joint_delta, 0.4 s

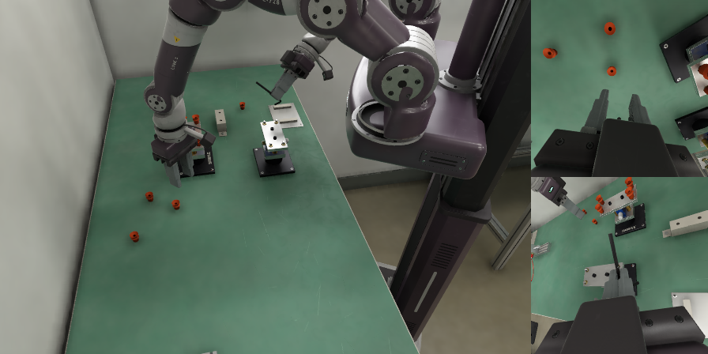R joints 14 40 30 126 -62 -57 10, 366 -94 986, 40 67 -63, 59 -71 -38, 4. L joints 6 52 17 85 0 26 -19, 493 236 925, 0 0 -100, -22 -98 0, 35. Torso joints 832. Base. Camera 74 808 1554, 25 -69 -68, -94 -34 -1

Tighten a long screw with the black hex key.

R534480522483492541332496 L505527495472500508612503 B500500500
